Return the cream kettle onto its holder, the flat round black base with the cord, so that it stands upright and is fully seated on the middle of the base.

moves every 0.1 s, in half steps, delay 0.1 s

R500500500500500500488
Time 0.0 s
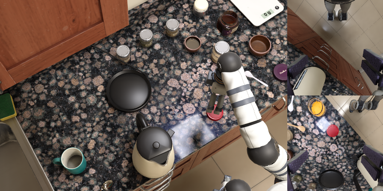C567 R562808379500600500477500403120e586775321 L559808287500600500477500403120e565773224

R497500501
R494502498501498503477
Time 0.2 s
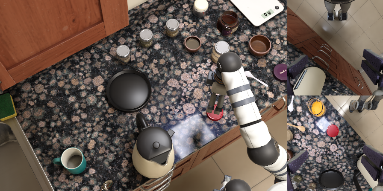C567 R562808379500600500477500403120e586775321 L559808287500600500477500403120e565773224

R487504498500496507500
R478504497499492512490
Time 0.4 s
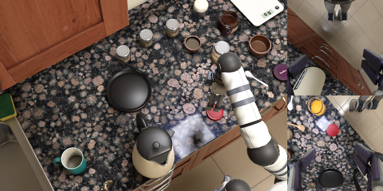C567 R561808379499600500478500403095e586775321 L559808287500600500477500403120e565773224

R467504494499490516500e498502499
R456504494498488520491
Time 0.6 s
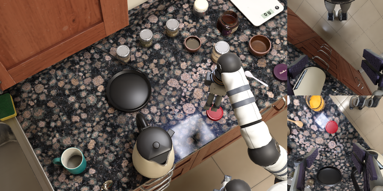C567 R558809379494600500481498402087e587774321 L559808287500600500477500403120e565773224

R447506492497484525500
R442504492498482528490
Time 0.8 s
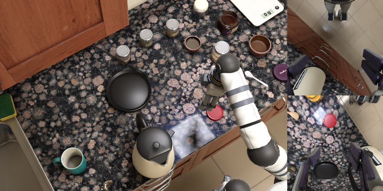C567 R553809378486599498486496401075e586775321 L559808287500600500477500403120e565774224

R438504491498482528500
R436504490498482528491
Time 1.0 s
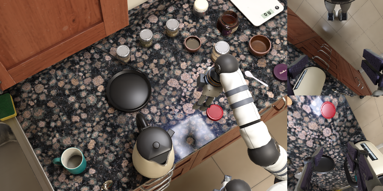C567 R547810377477597496493495400063e587775321 L559808287500600500477500403120e565774224

R436504490497482529500
R436504490497482529500
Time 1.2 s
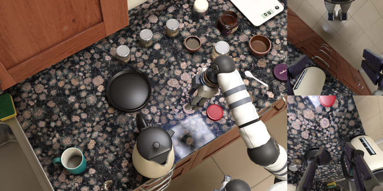C567 R540811376468595493500493400051e587775321 L559808287500600500477500403120e565774224

R436504490498482530500e492504504
R438506491498482530500e483510503
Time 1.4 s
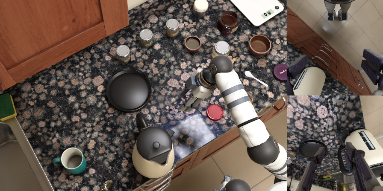C567 R534811375459591490508492401051e586775322 L559808287500600500477500403120e565774224

R441506491498482530500e482512505
R444508493497482529500
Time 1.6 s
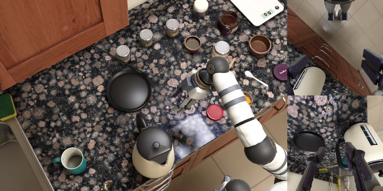C567 R527812374451586486515493401051e585776322 L559808287500600500477500403120e565773224

R445510491497482529500e490508510
R449510489497482529500e485512507
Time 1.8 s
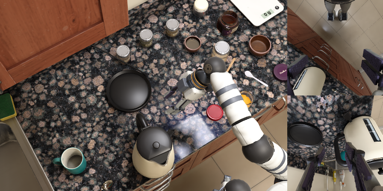C567 R523812373445582483521493402051e584777324 L559808287500600500477500403120e565774224

R454512490497482529500
R461514490498484528500
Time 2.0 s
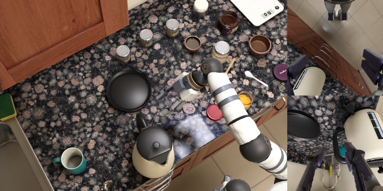C567 R516814372437574477529495405051e582778324 L559808287500600500477500403120e565773224

R470512491498486523500e493506507
R479510492499490519500
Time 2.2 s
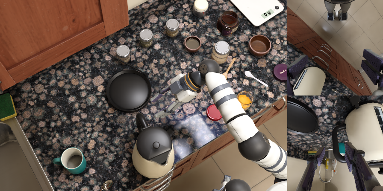C567 R512815371432568472535497406051e581779326 L559808287500600500477500403120e565773224

R485508494499492512500
R491508496500496507500
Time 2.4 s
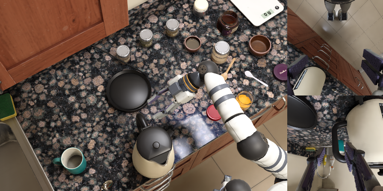C567 R510816370429563470539499408051e580780326 L559808287500600500477500403120e565773224

R494504498499498504500
hold
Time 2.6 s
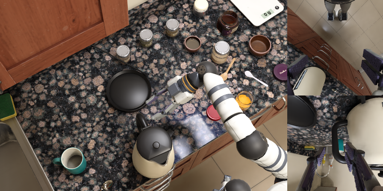C567 R509817370428562469540500408051e580780327 L559808287500600500477500403120e565773224

R500500500
hold
hold
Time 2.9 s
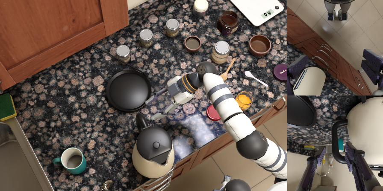C567 R509817370428562468540500408051e580780327 L559808287500600500477500403120e565773224

R496504499
R492508497
R486514493
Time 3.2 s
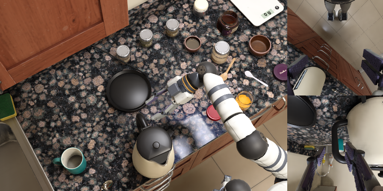C567 R509817370428562468540500408051e580780327 L559808287500600500477500403120e565773224

R480518491
R475522490
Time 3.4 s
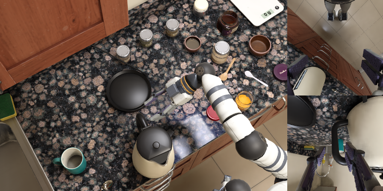C567 R507818369428562468540500408051e579781327 L559808287500600500477500403120e565773224

R472526488
R470526487
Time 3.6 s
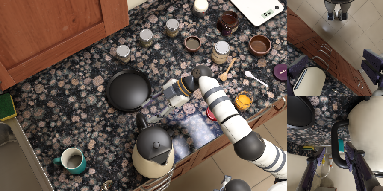C567 R505820368428562468540500408051e578782327 L559808287500600500477500403120e565773224

R470524487
R472524488
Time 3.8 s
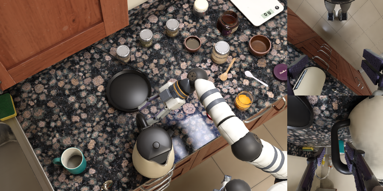C567 R501823366428562468540500408051e577783326 L559808287500600500477500403120e565773224

R474520489
R481516492
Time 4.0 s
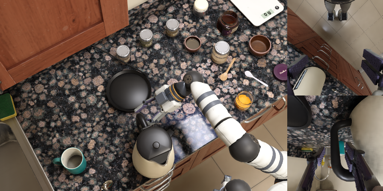C567 R498826365428562468540500408051e575785326 L559808287500600500477500403120e565773224

R489510495
R495504497
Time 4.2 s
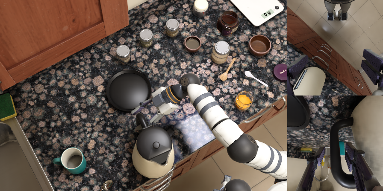C567 R496828364428562468540500408051e574786326 L559808287500600500477500403120e565773224

R498500499
hold
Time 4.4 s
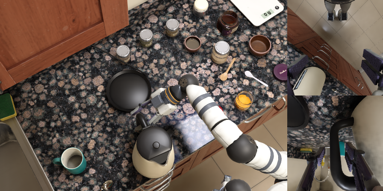C567 R495828364428562468540500408051e574786326 L559808287500600500477500403120e565773224

hold
R500500500500500500460
R500500500500500500460
R500500500500500500460
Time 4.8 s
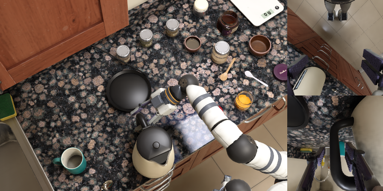C567 R495828364428562468540500408051e574786326 L559808287500600500477500403120e565773224

hold
hold
R500500500500500500460
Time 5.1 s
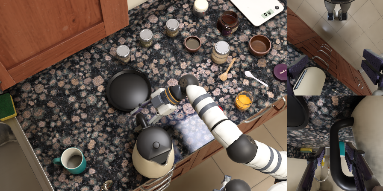C567 R495828364428562468540500408046e574786326 L559808287500600500477500403120e565773224

R500500500500500500476
hold
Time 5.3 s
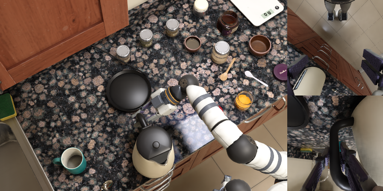C567 R495828364428562469540501408024e574786325 L559808287500600500477500403120e565773224

hold
hold
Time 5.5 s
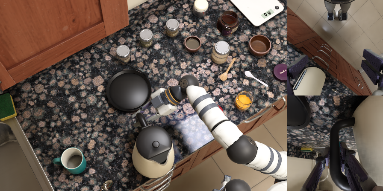C567 R495828364427562470540503408022e574786325 L559808287500600500477500403120e565773224

hold
hold
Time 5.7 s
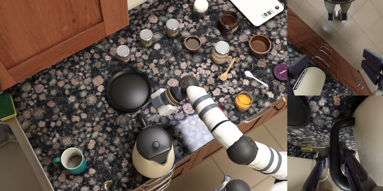C567 R495828364427562470540503408022e574786325 L559808287500600500477500403120e565773224

hold
R501498498
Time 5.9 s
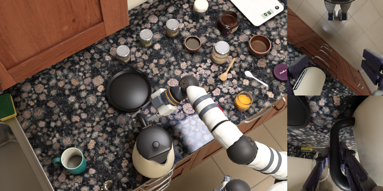C567 R495828364427562470540503408022e574786325 L559808287500600500477500403120e565773224

R501494498
R501488498
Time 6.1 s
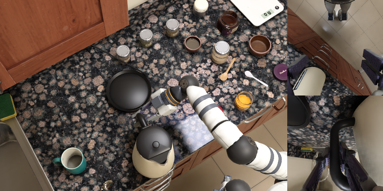C567 R495828364427562470540503408022e574786325 L559808287500600500477500403120e565773224

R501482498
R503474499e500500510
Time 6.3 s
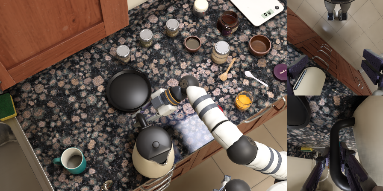C567 R495828364427562470540503408022e574786324 L559808287500600500477500403120e565773224

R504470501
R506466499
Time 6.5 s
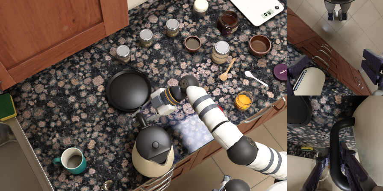C567 R495826364427562471540504408022e574786324 L559808287500600500477500403120e565773224

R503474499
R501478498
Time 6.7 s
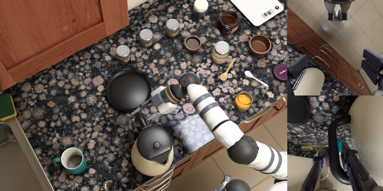C567 R495823364428562469540501408033e575785325 L559808287500600500477500403120e565773224

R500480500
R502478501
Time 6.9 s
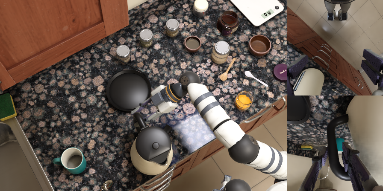C567 R495821363428562469540501408036e575785325 L559808287500600500477500403120e565773224

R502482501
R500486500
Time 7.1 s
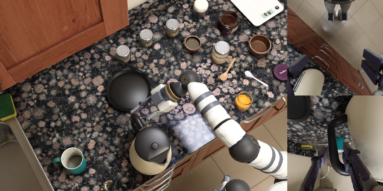C567 R495819364428562469540501408037e575784326 L559808287500600500477500403120e565773224

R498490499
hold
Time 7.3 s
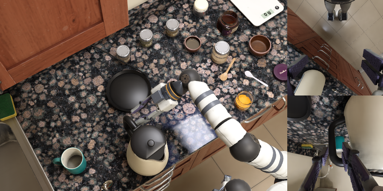C567 R495818364428562469540501408034e576784326 L559808287500600500477500403120e565773224

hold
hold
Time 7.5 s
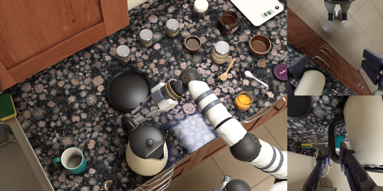C567 R495817364428562469540501408021e576784327 L559808287500600500477500403120e565773224

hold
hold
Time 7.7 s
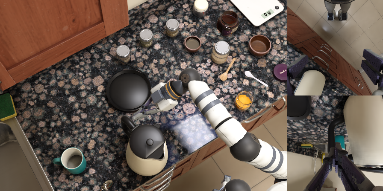C567 R495817364428562469540500408000e576784327 L559808287500600500477500403120e565773224

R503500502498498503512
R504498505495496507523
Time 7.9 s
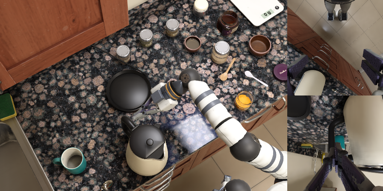C567 R495817364428562469540500408000e576784327 L559808287500600500477500403120e565773224

R502498508492494511500
R499498509487492515535
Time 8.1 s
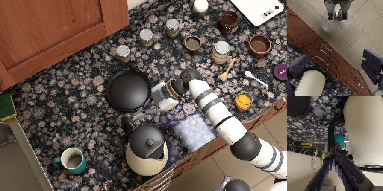C567 R495817364427560467541500409000e576784328 L559808287500600500477500403120e565773224

R499496509484490520500
R498494510482490522508
